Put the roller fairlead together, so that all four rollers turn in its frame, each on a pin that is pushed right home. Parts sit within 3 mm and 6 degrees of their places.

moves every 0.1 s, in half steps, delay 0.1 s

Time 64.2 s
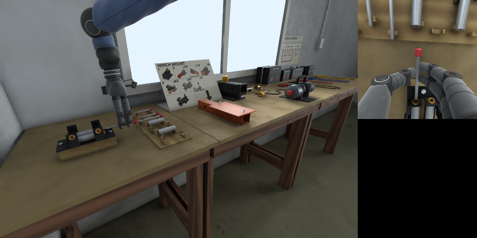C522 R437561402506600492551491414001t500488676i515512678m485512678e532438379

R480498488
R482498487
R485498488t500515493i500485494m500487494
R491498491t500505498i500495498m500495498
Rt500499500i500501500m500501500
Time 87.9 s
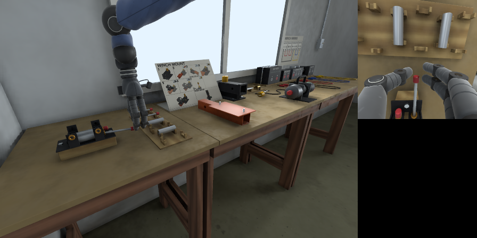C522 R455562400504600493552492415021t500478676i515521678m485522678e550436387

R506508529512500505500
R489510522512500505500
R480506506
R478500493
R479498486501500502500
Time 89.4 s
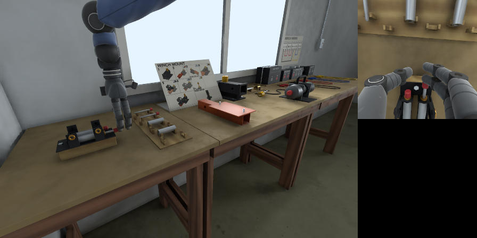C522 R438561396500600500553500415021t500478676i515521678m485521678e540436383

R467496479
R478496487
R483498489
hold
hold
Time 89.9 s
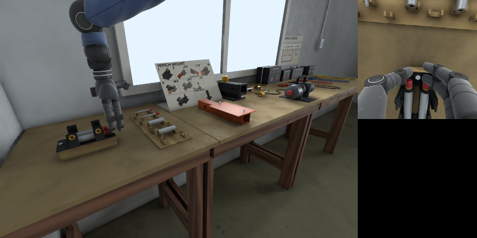C522 R432560393500600500553500415022t500478676i515521678m485522678e534436380

R507492501
R525486514m500499500
R549482531
R566484545t500495500i500504500m500504500
R576484556t500493500i500506500m500506500
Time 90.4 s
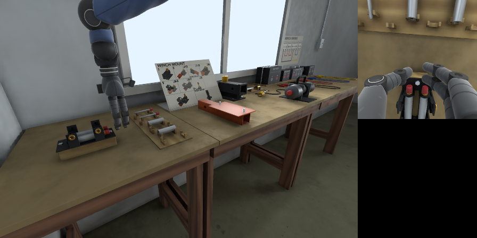C522 R441558399499600500553501415022t500477676i515522678m485522678e543434384

R577486559
R576486560
R575488558e555486515
R568492555e547490512
R559496549
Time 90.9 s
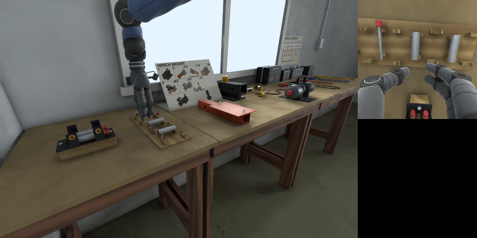C522 R459555414499600500552501415034t500471676i515527678m485527678e558431388

R541510533
R523518519
R508514507
hold
hold
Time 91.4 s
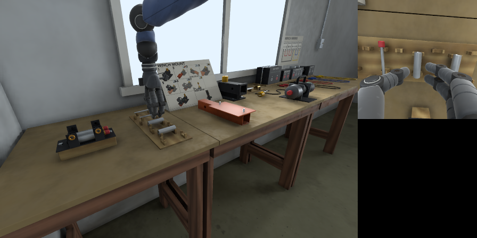C522 R467558421499600500552500415034t500471676i515527678m485527678e566432391

hold
hold
hold
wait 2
R500512500502502499500
R504526503
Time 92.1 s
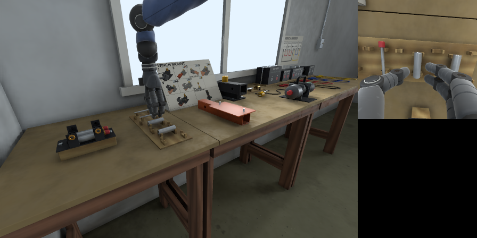C522 R468558421499600500552500415034t500471676i515527678m485527678e566432391

R503534501
R502534499
R498528496
R498520496t500504500i500496500m500495500
R498510496i500495500
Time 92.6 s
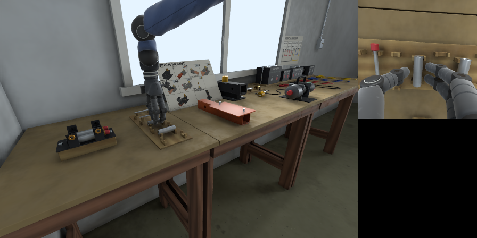C522 R468566422500600500552501414034t500471676i515527678m485527678e565437392

Rt500504500i500495500m500495500
Rt500504500i500495500m500495500
Rt500504500i500495500m500495500
Rt500504500i500495500m500495500
Rt500504501i500500499m500500499
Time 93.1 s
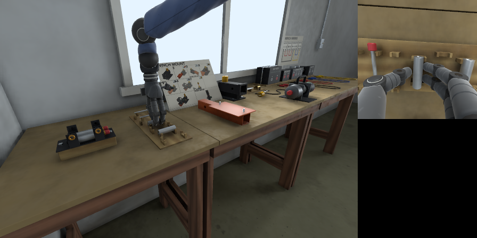C522 R468568422500600501552501414022t500477676i515521678m485521678e564438392

Rt500504500i500501499m500500499
Rt500503499i500495499m500495499
Rt500510496i500488497m500488497
Rt500517492i500481494m500481494
R499498498t500520491i500481493m500480493
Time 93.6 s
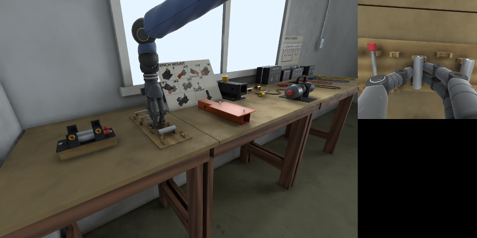C522 R468568422500600501552501414018t500480676i515520678m485520678e564438392

Rt500521491i500481493
R499490498t500520491m500481493
R499480498
R497470499
R499466498
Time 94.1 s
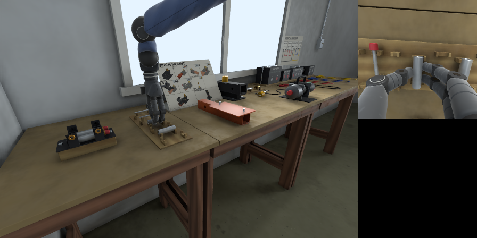C522 R468566422499600501552501414016t500480676i515519678m485519678e565438392

R499464498
R499466498
R498478496
R498492496499500498500
hold
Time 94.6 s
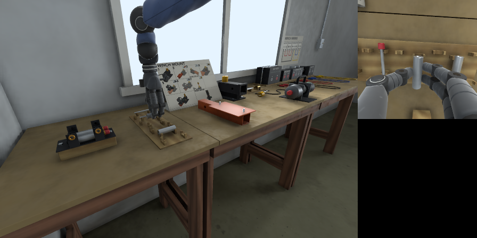C522 R468559422500600501552501414016t500480676i515519678m485519678e566433391

R499496498
R497492495
R486480487500508500500
R471466479500518500500
R453450466499530498500e461488486
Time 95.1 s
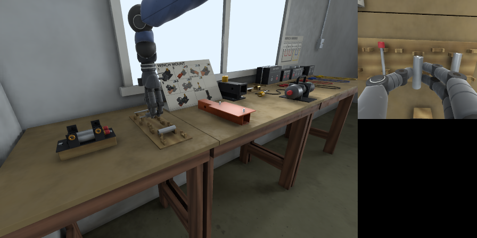C522 R465556420500600500546500411016t500480676i515519678m485519678e564432390

R441444454497540499500e449490483
R428446447497550499500e443496482
R423458443497554499500e433486474
R419470438496556500500e430492473
R415482435496558500500e429500471
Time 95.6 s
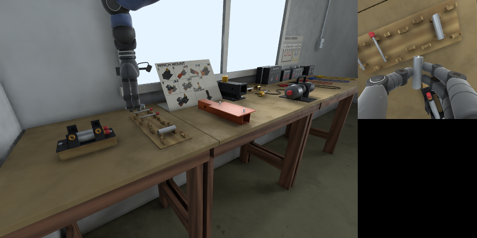C522 R449545408500600498508498400016t500480676i515519678m485519678e553429386

R418492436496560502500e433508474
R418496436496560502500e439520477
R416494437496560502500e440518475
R414494436497560504500e435512470
R413492435497560504500e438520471
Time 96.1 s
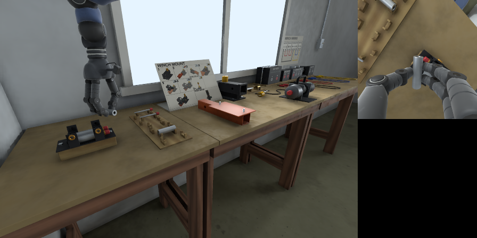C522 R424544390496600495449494414016t500480676i515519678m485519678e532430377

R414492434497558504500e442532474
R422498439497554504500e444536475
R430504446500550504500
R452516464500534504500
R476522479499518503500
